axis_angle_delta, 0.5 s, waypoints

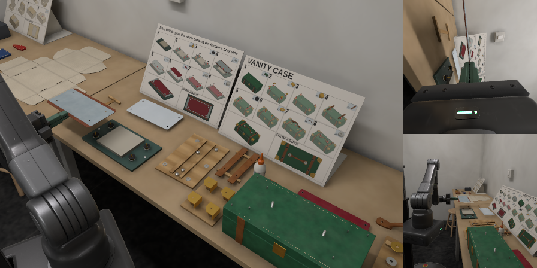R 143 513 111, 92 39 1, -1 0 100, 1. Base. Camera 93 -574 834, 37 68 -64, 88 -48 0

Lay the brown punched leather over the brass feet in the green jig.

position: 0.0 0.0 0.0; rotation: 0.22 -0.96 -0.16 0.1; gripper: 0.0
base: 5.8 -10.2 0.1
